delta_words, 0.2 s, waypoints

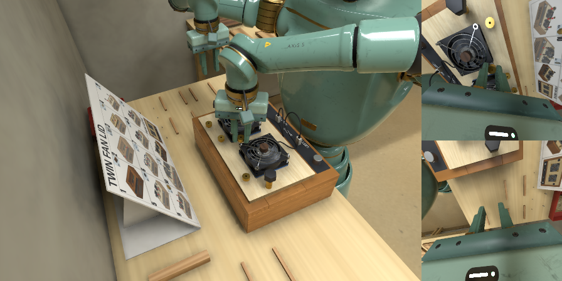R -30 456 757, 0 100 0, -92 0 -39, 29. L 43 485 486, 0 100 -1, -98 0 20, 17. Base. Camera 660, -5 71 70, 100 6 0

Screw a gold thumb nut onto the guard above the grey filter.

R right 0 L right 0 tipaway 0 close 17 B500500500
